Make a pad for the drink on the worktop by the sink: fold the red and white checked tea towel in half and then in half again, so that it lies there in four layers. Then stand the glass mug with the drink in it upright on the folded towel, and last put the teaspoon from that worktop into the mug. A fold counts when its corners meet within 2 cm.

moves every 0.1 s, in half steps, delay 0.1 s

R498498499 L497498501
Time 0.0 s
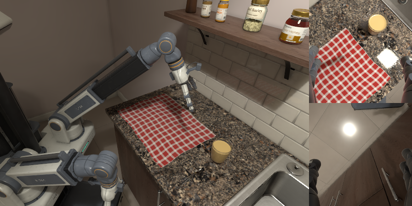C538 R465693335500600500517500599126t500425646i512574647m488574647e442641339 L540618408547588492483500401126t500575645i512426647m488426647e492579416

R497496501
R499494502
R499490502e500492500 Le500500500
R498486499e500488500 Le500498500
R498482499
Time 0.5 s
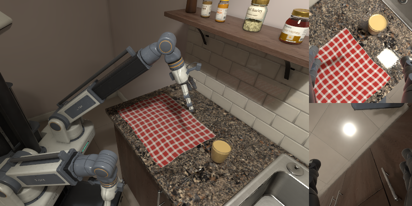C538 R465692335499600500517500599126t500425646i512574647m488574647e442639339 L540618408547588492483500401126t500575645i512426647m488426647e492579416

R500480500e500482500 L498500499e500500500
R499476502e500478500 Le498500499
R497470501e499472502 Le500498500
R497470501e498470499 Le497498501
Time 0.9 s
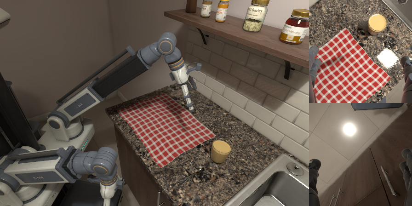C538 R465687335499600500517500599126t500425646i512574647m488574647e442634339 L540618408547588492483500401126t500575645i512426647m488426647e492579416

R498466499e500468500 Le497496501
R500464500e500466500 Le500498500
R500460500e500462500 L499498502e499496502
R497458501e500460500 Le497496501
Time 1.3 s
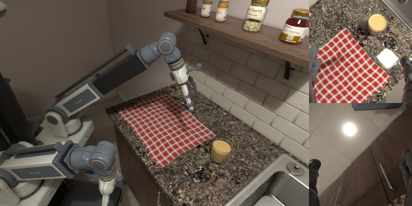C538 R465680335499600500517500599126t500425646i512574647m488574647e442627339 L540618408547588492483500401126t500575645i512426647m488426647e491578417

R497456501e497458501 Le498496499
R497456501e500458500 L498498499e497496501
R500454500e500456500 Le498496499
R500452500e503456499 Le498496499
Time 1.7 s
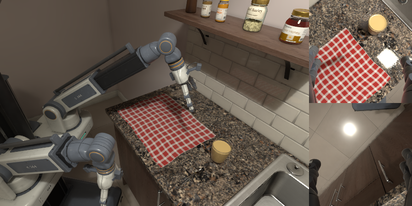C538 R465671335499600500517500599126t500425646i512574647m488574647e442617339 L540618408547588492483500401126t500575645i512426647m488426647e491577417

R497452501e500456500 Le497496501
R497456501e500460500 Le497496501
R498464499e500466500 Le497496501
R500468500e500468500 Le497494501
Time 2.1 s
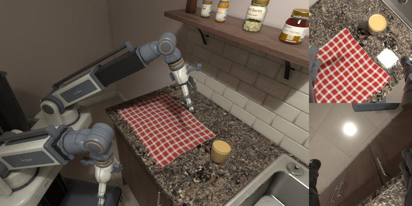C538 R465661335499600500517500599126t500425646i512574647m488574647e442609339 L540618408547588492483500401126t500575645i512426647m488426647e490576417

R497462501e500464500 Le497494501
R497456501e500458500 Le497494501
R498454499e500456500 Le497494501
R500456500e500458500 Le497494501
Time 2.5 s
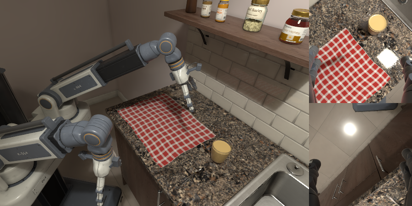C538 R465653335499600500517500599126t500425646i512574647m488574647e442600339 L540618408547588492483500401126t500575645i512426647m488426647e490575417

R499460502e500462500 Le497494501
R497462501e499464502 Le497494501
R497462501e498464499 Le497494501
R498466499e500468500 L499496502e500494500
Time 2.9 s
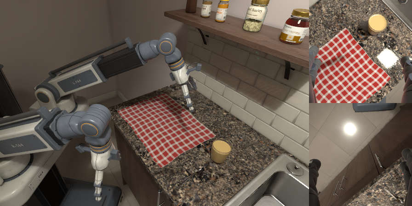C538 R465645335499600500517500599126t500425646i512574647m488574647e442592339 L540618408547588492483500401126t500575645i512426647m488426647e489574417

R498470499e500470500 Le497492501
R498472499e500472500 Le497494501
R497476501e500476500 Le497498501
R499480502e500482500 L498496499e498496499
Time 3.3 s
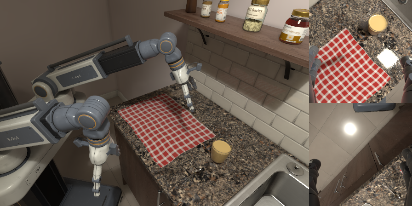C538 R465639335499600500517500599126t500425646i512574647m488574647e442586339 L540618408547588492483500401126t500575645i512426647m488426647e489573417

R499482502e500484500 Le498494499
R497484501
hold
hold
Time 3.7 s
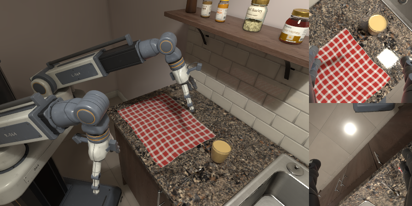C538 R465636335499600500517500599126t500425646i512574647m488574647e442584339 L540618408547588492483500401126t500575645i512426647m488426647e489573417

hold
R508500518500504500500t500504500i500496500m500496500 L495500509504508500500t500496500i500504500m500504500
R518504537502508501500t500512500i500488500m500488500 L493504517509516500500t500488500i500512500m500512500
R528510561504510500500 L492510527511526501500t500488500i500512500m500512500
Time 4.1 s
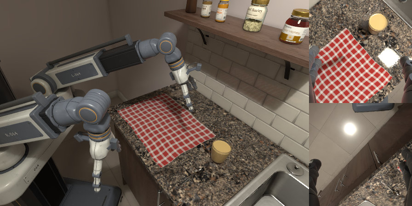C538 R467637339499600500520500598122t500430646i512569647m488569647e444584342 L540619410546588492477503403123t500571646i512431647m488431647e489573418

R535514578506514501500t500510499i500489499m500489499 L489514533515534501500t500490500i500511500m500511500
R537516591506516501500t500507499i500490499m500490499 L488516539518538501500t500493500i500511500m500511500
R535518599506518501500t500506500i500489500m500489500 L488518539520540502500t500494500i500511500m500511500
R527518601506518501500t500506500i500488500m500488500 L487518545521544503500t500494500i500511500m500511500
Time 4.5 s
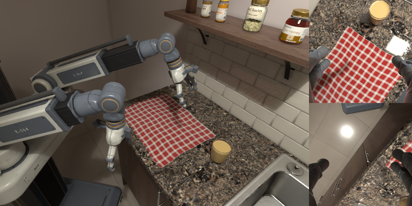C538 R475641358498600504531497595096t500441645i512555646m488555646e452587354 L538623417543590491451514414096t500559646i512445647m488445647e488576425

R521516600506518501500t500506500i500487500m500487500 L487520550522550501500t500494500i500511500m500511500
R514514596506516501500t500507500i500488500m500488500 L485526558525558500500t500493500i500511500m500511500
R506514594508516502500t500508500i500488500m500488500 L482530563529566502500t500492500i500511500m500511500
R497516589508516502500t500509500i500488500m500488500 L481530565529570502500t500491500i500512500m500512500
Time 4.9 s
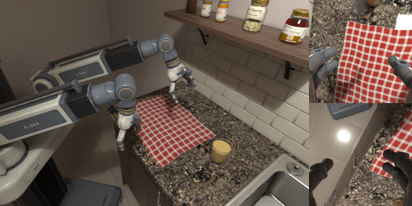C538 R478645379497600508543494590075t500449646i512541647m488541647e456590369 L535629430538592491420527446076t500551646i512458647m488458647e488580435

R487516586506514501500t500509500i500488500m500488500 L481528565529572502500t500491500i500512500m500512500
R476514582506514501500t500509500i500488500m500488500 L480530566527572501500t500491500i500512500m500512500
R469514579506514501500t500509500i500488500m500488500 L482532567526572503500t500492500i500512500m500512500
R463516576505514503500t500512500i500495500m500495500 L482530567524572502500t500489500i500506500m500506500
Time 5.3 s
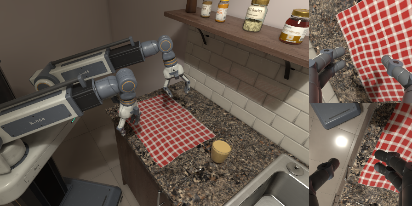C538 R474649397497599512553491584050t500459646i512527647m488527647e453593382 L531636444531595490405531500052t500541646i512472647m488472647e488585447

R463516573505514503500t500512500i500495500m500495500 L482530567522572501500t500488500i500506500m500506500
R463514568505514503500t500512500 L480532566521574503500t500488500
R463514564505512503500t500503499i500497499m500497499 L480530566521574503500t500497499
R462516561505512503500t500513496i500489497m500489497 L482530566520574502500t500491497i500509498m500509498
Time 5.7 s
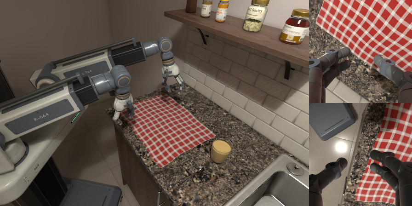C538 R466652413496599515561490578033t500472645i512522646m488522646e447597392 L527644459524596489420526554034t500529646i512477647m488477647e488590460

R462516561505512503500t500503500i500499500m500499500 L481530565518574501500t500495500i500501500m500501500
R468514562505512503500t500513497i500492498m500492498 L481532565516576500500t500490498i500507498m500507498
R475514566505512503500t500499502i500505502m500505502 L482532567516576500500t500482494i500512495m500512495
R484514571504512505500i500504501m500504501 L482530567515574501500t500500501i500497500m500497500
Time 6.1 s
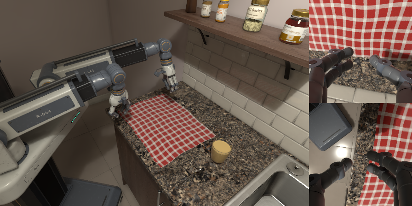C538 R459656427496598519569489572018t500481643i512516645m488516645e442600401 L523651473518598489462517591017t500518643i512484645m488484645e488595472

R491514575504512505500 L481530565513574500500t500505502
R495516577505512503500 L481530565511576501500
R493516576505514503500 L482532566511576501500
R493520576505514503500 L482534567509576500500
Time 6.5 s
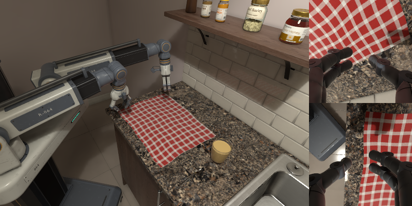C538 R458660444495597522576490565027t500477645i512521646m488521646e442603414 L519658488511599489516510598027t500523645i512479646m488479646e490600484

R493528576505512503500 L480538566509574500500
R494540574505508503500 L480548566507564499500
R496548571504508502500 L481554565504554500500
R494546556 L485546553504540500500
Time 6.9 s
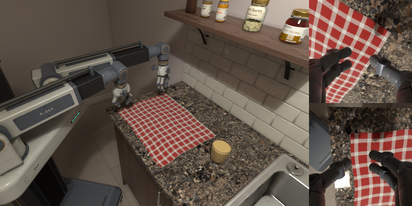C538 R457669460494597524580490559027t500477645i512522646m488522646e443610427 L515669502505599488560506580028t500523645i512478646m488478646e490609497

R496534537502504501500 L489532537503528499500
R498516517 L493516517502516501500
hold
L498496499
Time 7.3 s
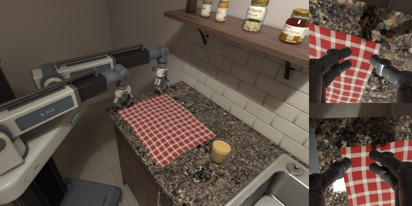C538 R457674466494597525582490557027t500477645i512522646m488522646e443615432 L513674508503599489571506570028t500523645i512478646m488478646e490613501

hold
hold
hold
R497496496 L498494495
R497494496
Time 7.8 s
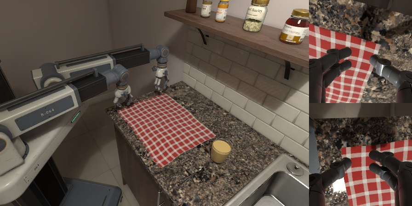C538 R456674465494597525581490557027t500477645i512522646m488522646e443614431 L513674508503599489571506571028t500523645i512478646m488478646e490613501

L497494496
hold
hold
hold
R498514499 L501516498
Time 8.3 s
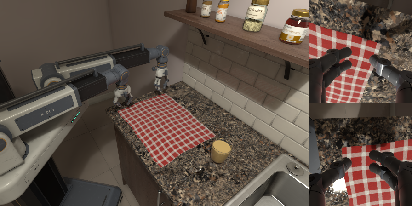C538 R456674465494597525582490557027t500477645i512522646m488522646e443614431 L513674507503599489571506571028t500523645i512478646m488478646e490612501

R497532501 L505536498
R497538501 L505540498
R496534500 L503536499
R496528500 L501530498
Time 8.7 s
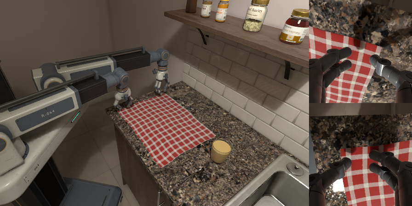C538 R456680466494597525581490557027t500477645i512522646m488522646e443620432 L514681507503599489571506571028t500523645i512478646m488478646e491619501

R498524499 L499524497
R499512497 L498512499
hold
hold
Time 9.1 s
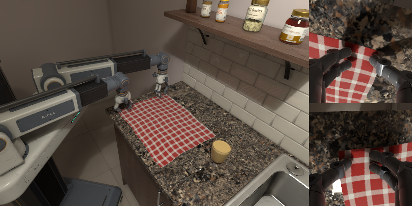C538 R456684466494597525581490557027t500477645i512522646m488522646e443623432 L514685507503599489571505571027t500523645i512478646m488478646e491622501

hold
R502504501t500504500i500495500m500495500 L496502495t500496501i500504501m500504501
R504506502 L494504494
R505506503 L494506494i500504500m500504500
R507506504t500504500i500495500m500495500 L494506494t500495500i500506500m500506500
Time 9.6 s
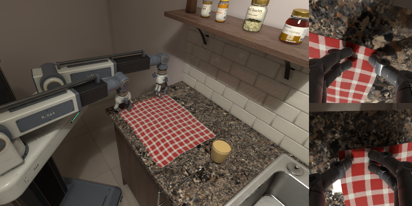C538 R456685466494597525582490557022t500479645i512518646m488518646e443623432 L514685507504599490571505571022t500520646i512481647m488481647e490622500

R509506505t500504500i500495500m500495500 L494508494t500495500i500506500m500506500
R509506505 L493508492t500495500
R507506504t500504500i500495500m500495500 L493508492t500495500i500505500m500506500
R507506504i500495500m500495500 L494508494t500495500i500505500m500506500
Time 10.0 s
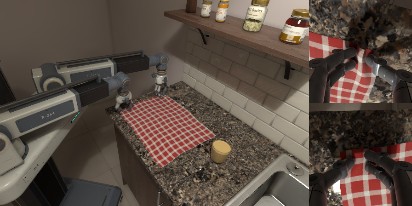C538 R457685467494597525582491557014t500482645i512513646m488513646e445623433 L513685506504599490571505571011t500515645i512487646m488486647e489622499

R509506505t500503500i500495500 L494508494i500504500m500506499
R507506504t500503501i500495500m500496501 L494508494t500496500i500504500m500506499
Rt500503501i500495500m500497501 Lt500496501i500504501m500506500
R502506501t500503501i500495500m500497501 Li500503501
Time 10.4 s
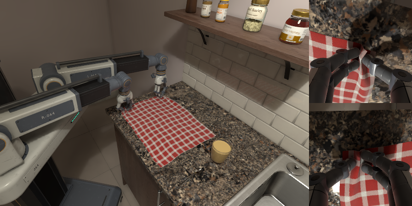C538 R458685468494597525581490557005t500485645i512508647m488507646e445623434 L512685505503599490571505571000t500510645i512492646m488493646e488622499

Rt500505500i500495500m500496500 Lt500497501i500503501m500505500
Rt500505500i500495500m500495500 Lt500495500i500504500m500505499
R500508500t500505500i500496500 Lt500499500i500505500m500505499
Rt500505500 Lt500498500i500501500m500503499
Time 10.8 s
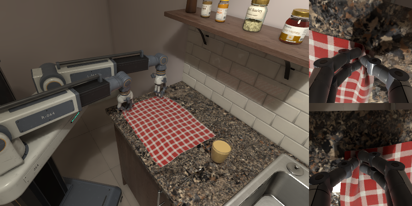C538 R459685468495597525581489557000t500489646i512504647m488505646e445623434 L512685505503599490571505571000t500508646i512494647m488495648e489622499

R498506499t500506499m500495500 L499508497t500486493i500511495m500513494
R498498499t500507499 L501498498t500474484i500519489m500522487
R499488497t500508497i500492497m500495498 L499486497t500466476i500526484m500529482
R502474496t500521489i500482491m500485492 L500474496t500467477i500525485m500528483
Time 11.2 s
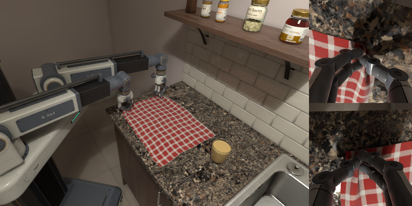C538 R459684468494597525581490557000t500491647i512504648m488504648e445622434 L512684505503599489570506571000t500506645i512496646m488497647e489621498

R505464491t500531479i500474484m500476485 L501462489t500468478
R509456487t500526484i500478488m500480489 L502456483
R515452485t500520489i500484491m500485492 L504452480t500471480i500523487m500525485
R514456487t500518491i500485493m500487494 L506456481t500475485i500519490m500521488
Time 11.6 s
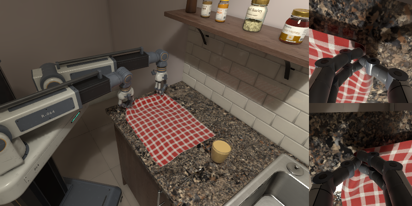C538 R461675466494597525582490557000t500492646i512502647m488503647e447615432 L513676502503599489570506571000t500506645i512496646m488498647e489614496

R510466490 L504466484t500481489i500514493m500516491
R504480493 L501480489t500484492i500511495m500513493
hold
hold
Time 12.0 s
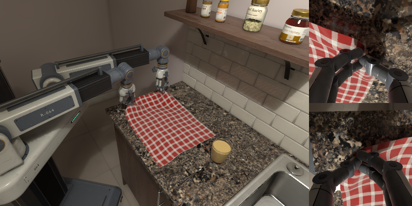C538 R463671465494597525581490557000t500492646i512502648m488504647e449612431 L514671500503599489570506571000t500506645i512496646m488497647e490611494

Ri500485492
hold
L498496499
hold
hold
R498500499
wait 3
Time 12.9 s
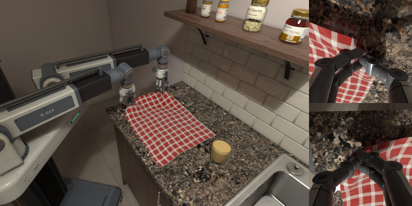C538 R463671465494597525581490557000t500492646i512502648m488504647e449612431 L514671500503599489570506571000t500506645i512496646m488497647e490611495

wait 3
R502484488498498499500 L500484491502498496500
R509470475497498496500 L502470483504496493500
R513454464496498495500 L505454473507496490500
R517440457494496494500 L507442467508494489500
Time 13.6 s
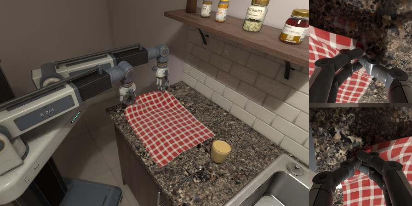C538 R465666460496597523581490558000t500492646i512502648m488504647e449607429 L515666497507599492569501572000t500506645i512496646m488497647e488606490

R521426450493494492500 L508426461509492484500
R522416446493494492500 L509414459510490482500m500514493
R521410445495492493500t500522488i500482491m500484492 L508408461509490480500
R522408448497490494500t500525486i500480489m500481490 L507408463509490480500
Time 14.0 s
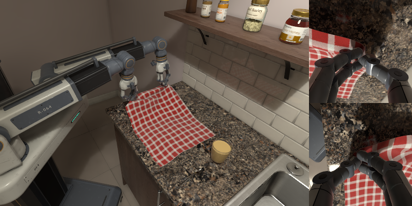C538 R470649449500598519577488563000t500492646i512502648m488504647e451593421 L517649489520598500563487576000t500506645i512495646m488497647e482593479

R522406451498490492500t500528483i500478487m500479488 L504408463509490480500t500481489i500514493m500516491
R521406452498492492500t500530480i500475485m500476486 L506406464508490481500t500482491i500513494m500515492
R519406453498492492500t500533477i500473483m500474484 L505404466505490487500
R520404454498492492500t500534476i500472482m500473484 L507404467505490491500t500484492i500512495m500514493
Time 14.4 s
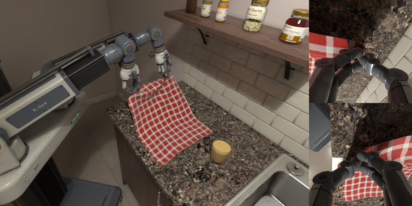C538 R475629439505598518572484568000t500492646i512502647m488503647e453577414 L519629482532594508555475580000t500506645i512495646m488497647e477579470

R520404454499490490500 L507406467504490493500
R520404454497490489500 L507406467504490493500
R519404456497492489500 L504404468506490494500
R519404456498492487500 L503402470507490492500t500483491i500513494m500515493
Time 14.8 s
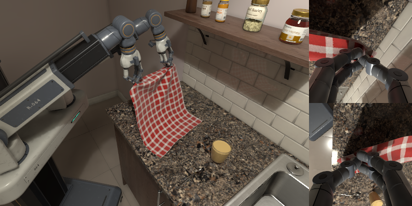C538 R480608430511598517566480573000t500493646i512502647m488503646e455559407 L521609476536592514547469583000t500506645i512495646m488497647e477563461

R519404456500492487500t500532479i500474484m500475486 L504404468505490491500
R518404458500492487500t500529482i500476486m500478488 L505404471505490491500m500515492
R516402463500492487500t500526484i500478488m500480489 L504400472504492493500t500484492i500512494m500514493
R513402468501494485500t500523487i500481490m500482491 L502400476504494493500
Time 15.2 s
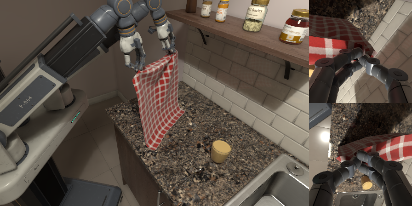C538 R485587421520596518559473576000t500492646i512502647m488503647e455542399 L522588470540589520539464585000t500506645i512495646m488497647e477547454

R505408478503498486500t500518491i500485493m500487494 L501408485504496493500
R500418488503500486500 L500418491
R498436495504500489500 L500434496504500497500
R497454496502500492500 L499454497
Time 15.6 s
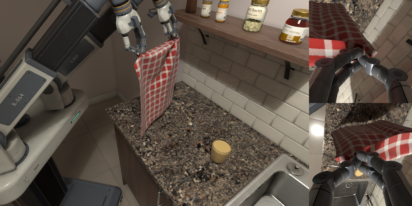C538 R486570418529593521555466576000t500492646i512502648m488503647e452529396 L523570468543587523536460584000t500506645i512495646m488497647e477532451

R499474497 L497474496
R498492499501500498500
hold
R498498499
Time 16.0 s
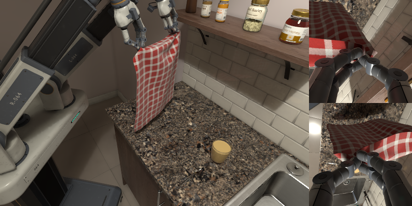C538 R486567418530593522554464576000t500492646i512502648m488503647e451527395 L523567467543587523536460584000t500506645i512495646m488497647e477530450

hold
hold
L497498501
hold
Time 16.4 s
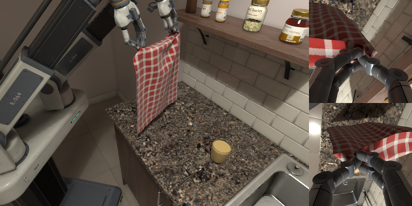C538 R486567418530593522554464576000t500492646i512502648m488503647e451527395 L523567467543587523536460584000t500506645i512495646m488497647e477530450

hold
L498498499
hold
hold
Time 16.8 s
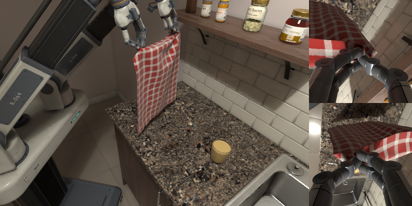C538 R486567418530593522554464576000t500492646i512502648m488503647e451527396 L523568468543587523536460584000t500506645i512495646m488497647e477530451

R506512494499500502500 L507512492
R515526485495500504500 L515526485501498498500
R529542477493500508500 L526542478
R536554472493500510500 L534554471501500498500
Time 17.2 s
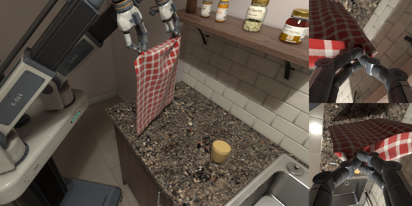C538 R489573415527594519555468577000t500492646i512502648m488503647e456531395 L526573465544587524536459584000t500506645i512495646m488497647e480535448

R543562467493500510500 L541562466
R548564462493500508500 L546564461
R551564462494500506500 L549564461
R552562460494500506500 L552562460498500499500
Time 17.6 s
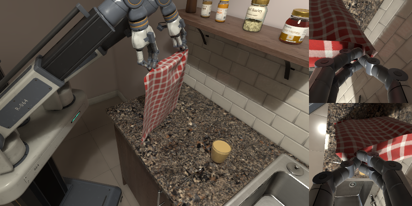C538 R500587408521597514557476578000t500492646i512502648m488503647e468541391 L536588457544587524536459584000t500506645i512495646m488497647e488547441

R552562460494500506500 L552562460
R552562460494502506500 L550562459
R552562460495502504500 L550562459497500501500
R551562462497500505500t500520489i500484491m500485492 L550562459
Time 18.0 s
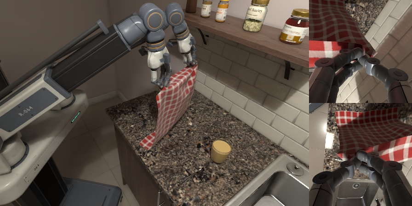C538 R512601399516598511559481579000t500492646i512502648m488503647e480552385 L548602449543587523536460584000t500506645i512495646m488497647e499559435

R549564461497500505500 L552562460496502498500
R552562460496500503500t500518490i500485492m500487493 L549562461
R552562460497500501500t500520490i500484492m500485493 L549562461t500481489i500514493m500516491
R550562459497500501500t500519490i500485492m500486493 L550562459499500497500t500478487i500517491m500519489
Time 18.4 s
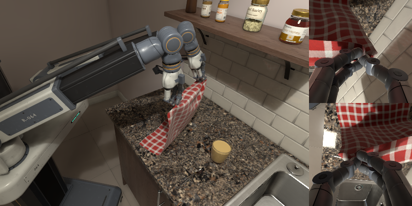C538 R523616390513599509559485579000t500492646i512502648m488503647e492564379 L560616440544587521536461585000t500506645i512495646m488497647e509570428

R549562461496500503500t500518491m500487494 L549562461496500498500t500481489i500514493m500516491
R549562461496500503500 L549562461494502499500t500483491i500513494m500515492
R549564461 L551562462493502501500
R541562466497500501500t500520490i500484492m500485493 L542560468491502504500t500484492i500512495m500514493
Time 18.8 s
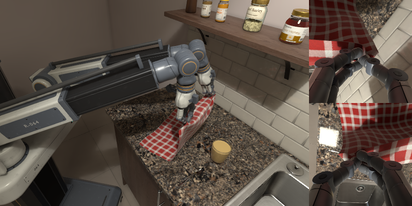C538 R534630382511599507559488580000t500492646i512502648m488503647e504576373 L571631431544588518537464586000t500506645i512496646m488497647e520582423

R506554494496500503500 L505554496491502509500
R466544525t500519490i500485492m500486493 L465544527491502513500t500481490i500514493m500516492
R438534546497500501500t500518490 L440532547491500516500t500482490
R428530552498500504500 L433528552493500517500t500484492i500512494m500514493
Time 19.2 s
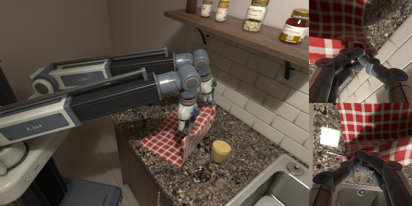C538 R530641385509599505559490580000t500492646i512502648m488503647e500585377 L567642435536593512540473588000t500506645i512496646m488497647e520589429

R428534552 L433532552493500517500
R434540550498500504500 L435540549493500517500
R437548548498500504500t500518491 L437548548495500518500
R439554544500500504500 L441552545495500518500
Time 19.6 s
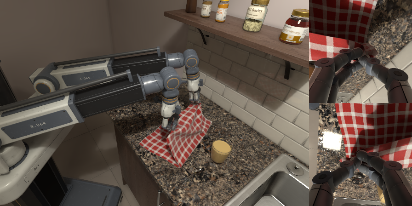C538 R516650396507600503560493580000t500492646i512502648m488503647e488593386 L553651446524597507543483589000t500506645i512496646m488497647e513595440

R441558541500500504500 L445556543496500516500
R443558542498500504500 L446558541497500514500
R447556539 L448556540495500513500
R452552533501500503500 L454550534496500511500
